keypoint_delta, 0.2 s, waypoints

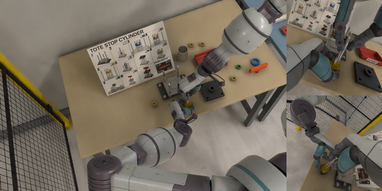R 77 1210 601, 1 100 -1, -98 0 -21, 0, tips 17 48 152, 36 69 155, 8 61 151. L 71 1313 601, 53 65 54, 72 0 -70, 22, tips 20 -28 153, 23 -84 155, 9 -56 79. Base. Camera 1350, -11 89 45, 99 12 0

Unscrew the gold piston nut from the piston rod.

R500502501500499498499499502t507519493i496487495m500496498 L501500500487501511508500490t502476494i503522494m500501501 B500500500
